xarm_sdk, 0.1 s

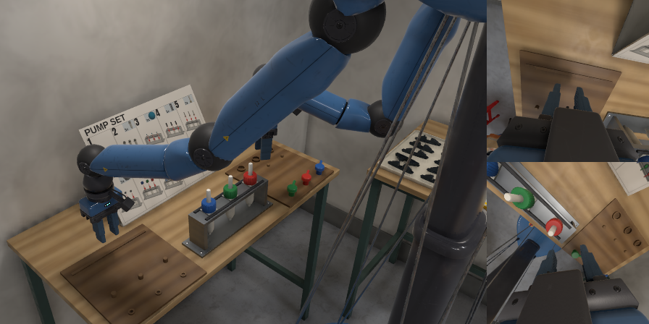R 427 -53 995, -1 1 -100, 82 -58 -1, 48. L 573 394 888, 0 0 -100, 0 -100 0, 30. Base. Camera -261 859 1710, 53 -64 -55, -76 -65 2
right.set_servo_cartesian([427.1, -52.5, 995.3, -179.5, -0.1, 54.6])
right.set_gripper_position(431)
left.set_servo_cartesian([573.1, 394.2, 887.5, 179.9, -0.1, -0.2])
left.set_gripper_position(267)
base.move(0.0, 0.0, 0.0)

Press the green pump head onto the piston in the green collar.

right.set_servo_cartesian([421.7, -75.4, 990.5, -179.8, 0.3, 63.7])
left.set_servo_cartesian([573.1, 394.3, 887.4, 179.9, -0.2, -0.2])
base.move(0.0, -0.1, 0.0)
